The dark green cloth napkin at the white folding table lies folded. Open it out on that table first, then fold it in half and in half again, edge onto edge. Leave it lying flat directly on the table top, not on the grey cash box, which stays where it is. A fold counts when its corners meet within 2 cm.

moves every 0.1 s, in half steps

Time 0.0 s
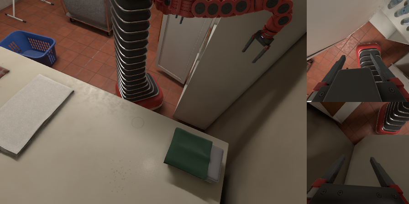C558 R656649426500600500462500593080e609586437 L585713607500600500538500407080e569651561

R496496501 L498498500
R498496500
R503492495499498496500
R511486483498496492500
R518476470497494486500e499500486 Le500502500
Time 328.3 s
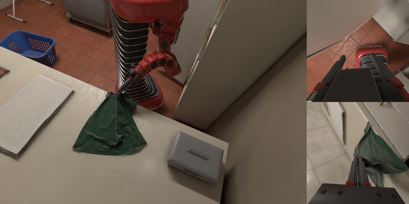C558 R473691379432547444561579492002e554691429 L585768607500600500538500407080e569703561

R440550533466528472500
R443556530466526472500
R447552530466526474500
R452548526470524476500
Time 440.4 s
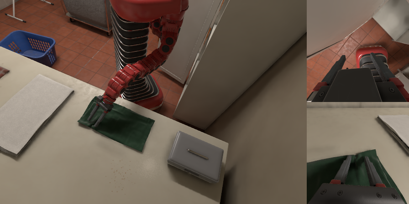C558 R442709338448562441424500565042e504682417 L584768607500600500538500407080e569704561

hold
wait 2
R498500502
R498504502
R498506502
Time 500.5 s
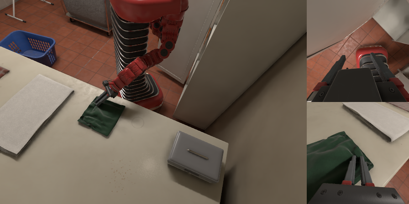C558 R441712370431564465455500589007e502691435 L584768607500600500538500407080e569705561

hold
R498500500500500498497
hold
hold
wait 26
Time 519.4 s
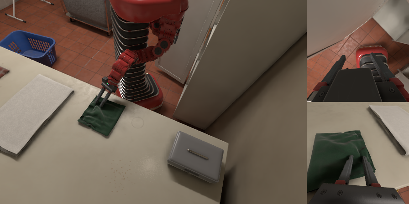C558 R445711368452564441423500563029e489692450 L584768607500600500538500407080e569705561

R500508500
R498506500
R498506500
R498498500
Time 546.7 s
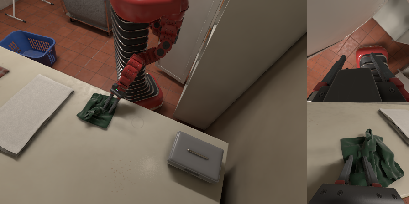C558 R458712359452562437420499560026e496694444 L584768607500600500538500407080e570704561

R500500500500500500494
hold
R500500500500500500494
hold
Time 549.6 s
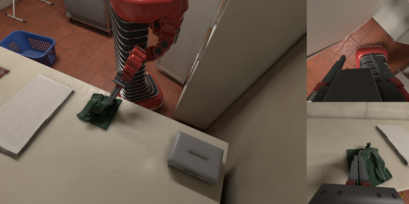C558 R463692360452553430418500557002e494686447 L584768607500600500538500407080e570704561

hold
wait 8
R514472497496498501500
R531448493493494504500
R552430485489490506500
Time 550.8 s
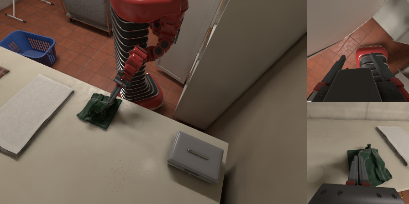C558 R464689360452552429417500556002e494685447 L584768607500600500538500407080e570704561

R567430480489488506500
R584446472493486504500e523474481
R593468466496484503500e532480475
R597498463500484500500
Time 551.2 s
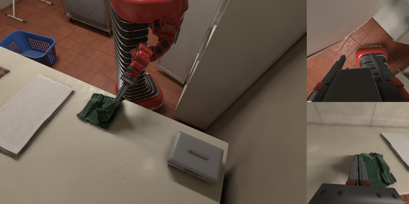C558 R476681356456547424414500551002e497681444 L584768607500600500538500407080e570704561

R596520461502482500500
R594540462504482497500
R588554463505482497500
R580566465507484496500
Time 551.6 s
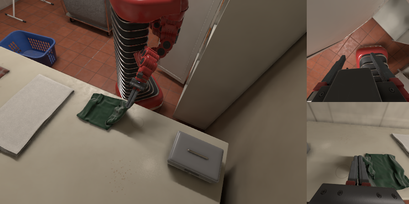C558 R491685350463549421410500543002e503683440 L584768607500600500538500407080e570704561

R573574468507486496500
R564578472509488496500
R554574476507488496500
R538552484505492497500
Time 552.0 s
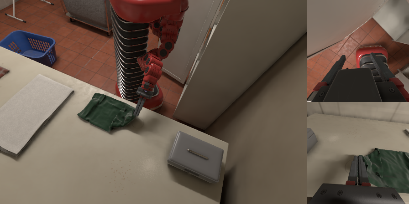C558 R500696346469553421407500537002e509689437 L584768607500600500538500407080e570704561

hold
R508512498
hold
hold
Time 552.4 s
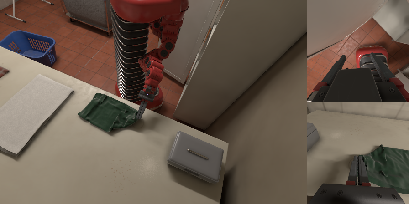C558 R504701344471554421406500534002e510691437 L584768607500600500538500407080e570704561

hold
hold
R507512494502498500500
R516524488502494500500
R525536483504492499500
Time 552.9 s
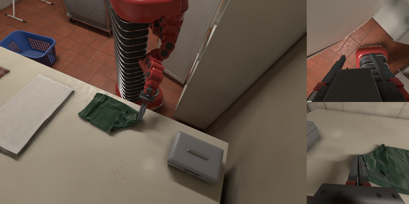C558 R505702343472555421406500533002e511692436 L584768607500600500538500407080e570704561

R528540480504492499500
R530540479504494499500
R528534480504494499500
R519524486
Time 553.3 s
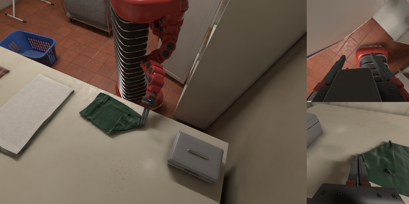C558 R510709339476557422404500530002e514695435 L584768607500600500538500407080e570704561

hold
hold
hold
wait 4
R498498502500500500520
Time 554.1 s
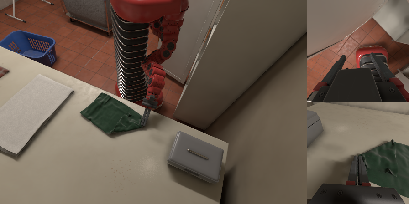C558 R511711339476558422404500529002e515695434 L584768607500600500538500407080e570704561

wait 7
R498496500
hold
hold
hold
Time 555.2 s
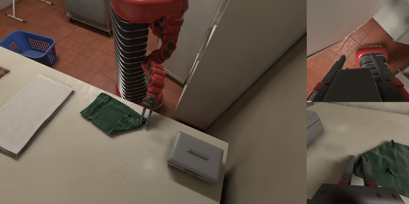C558 R511710339476558422404500529022e516695434 L584768607500600500538500407080e570704561

R498476502500500498540
R496456503500502498540
R486440511500504498540
R474440522500508500540
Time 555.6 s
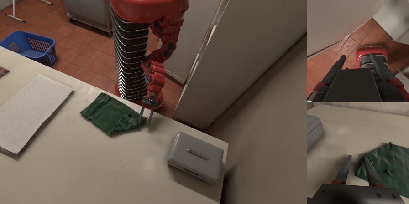C558 R511707339476558422404500529039e515692433 L584768607500600500538500407080e570704561

R458448535502510500534
R448458544502514500500e470476512 Le500500500
R446464546502514500500
R450470543502514500500
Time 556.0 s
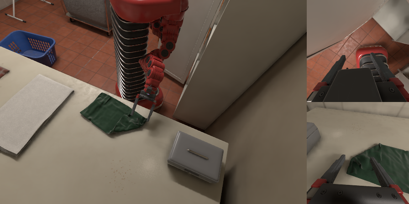C558 R504699345471558424406500535080e511688435 L584768607500600500538500407080e570704561

R459480531
hold
R489494508
hold
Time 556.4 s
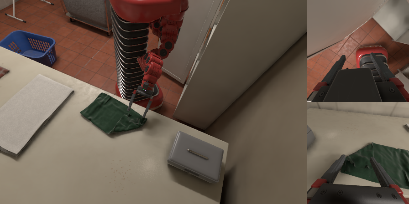C558 R500697348468559425408500539080e508686436 L584768607500600500538500407080e569704561

hold
hold
R478510503502504498460
R458522503502508498460
R441538502504512497460
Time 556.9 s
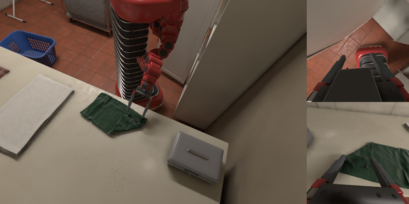C558 R498698349468559426409500541079e508687436 L584768607500600500538500407080e570704561

R439548503504512499500
R447556501504512499462
R461558500
R478544501502506500500
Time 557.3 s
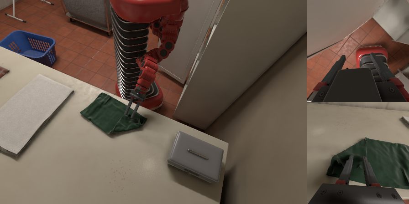C558 R489706348464561430411500546027e507690438 L584768607500600500538500407080e570704561

hold
hold
hold
hold
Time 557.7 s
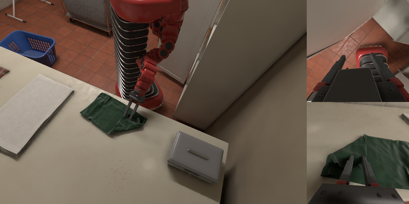C558 R488709348463562431412500547027e507692438 L584768607500600500538500407080e570704561

hold
R498500500
R498502500
R498506500
R498508502
R498508502
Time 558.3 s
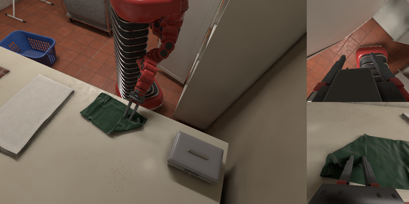C558 R488710348463562431412500547027e507693438 L584768607500600500538500407080e570704561

R498508502
R498508502
R498508502
R498508502
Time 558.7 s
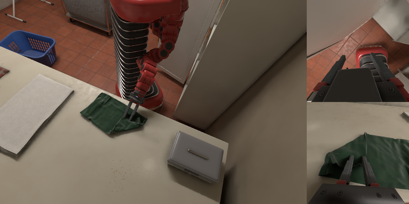C558 R488712348463561431412500547027e507693439 L584768607500600500538500407080e569704561

R498508502
R498498500
hold
hold
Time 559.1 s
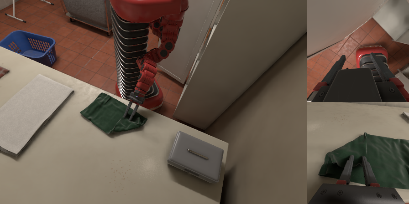C558 R488712349462561430412500547027e507694439 L584768607500600500538500407080e569704561

hold
hold
R498498502500500500497
R498500500500500498490
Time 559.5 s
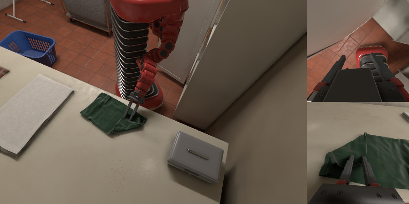C558 R488712349463561431412500547024e507693439 L584768607500600500538500407080e570704561

R498500500500500498497
R498500500500500498509e501506496
Re503506495
hold
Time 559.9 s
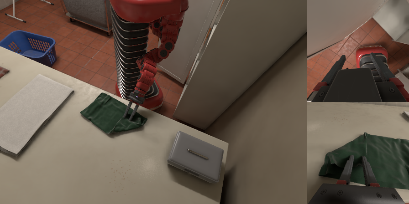C558 R488712348463562430412500547026e507694439 L584768607500600500538500407080e569704561

hold
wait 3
R498500502500500500494
hold
hold
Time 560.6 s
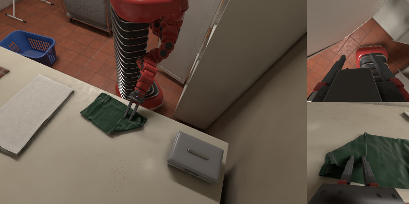C558 R488712349463561430412500547021e507694439 L584768607500600500538500407080e570704561

R498500500500500500494
hold
R498500500500500500495
hold
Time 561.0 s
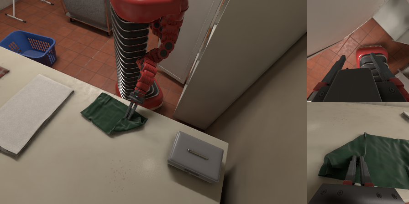C558 R488712349463561430412500547010e507694439 L584768607500600500538500407080e569704561

R500500500502500498497
hold
R500500500500500498497
R498500500500498500500
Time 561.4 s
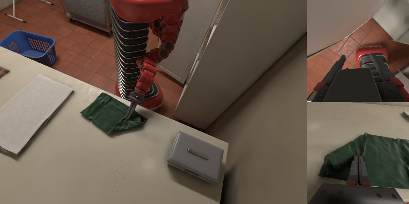C558 R488712349463562431412500547002e507694438 L584768607500600500538500407080e569704561

R498500500
hold
hold
R499478496500500500504
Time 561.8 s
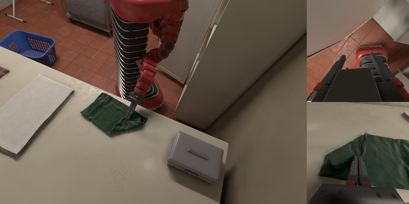C558 R488712349463562430412500547002e507694439 L584768607500600500538500407080e569704561

R500458492498502500500
R503438483494502501500
R504430479493500504500
R505428474491500504500
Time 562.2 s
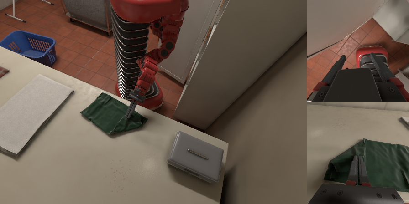C558 R488704346462560429412500547002e508690436 L584768607500600500538500407080e570704561

R506430472491500506500
R504448479
R504468489495500503500
hold
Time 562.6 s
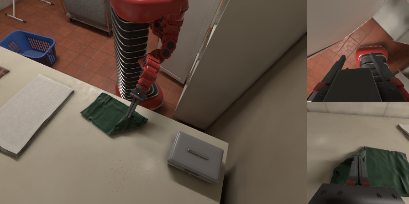C558 R489696343461557427412500547002e510686433 L584768607500600500538500407080e570704561

hold
hold
hold
R504482481495500503500
R512468461489500506500e534500468
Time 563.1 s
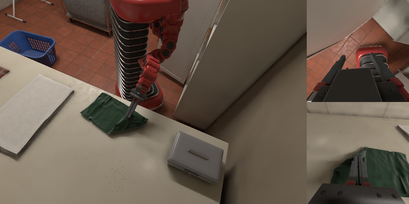C558 R489696343461556427412500547002e510686432 L584768607500600500538500407080e570704561

R520462439485500507500e552504454
R524468428486502509500
R524482421485504507500
R524496421487504507500
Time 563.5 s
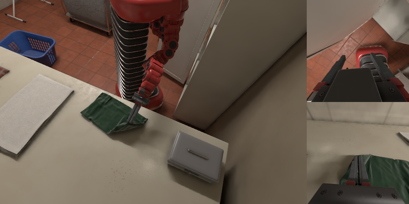C558 R493691332459549423412500547002e519686425 L584768607500600500538500407080e569704561

R523516424493506506500
R522530428496504503500
R523542432500504500500e574504444
R521552436504504499500
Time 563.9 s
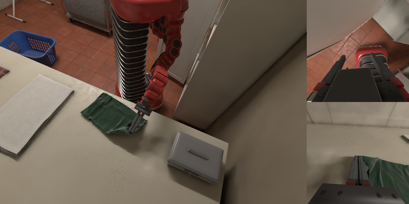C558 R495694320457547423413501549002e531686416 L585768607500600500538500407080e569704561

R520562441506504499500
R521566446509502496500
R517566456509502496500
R517560464509502496500
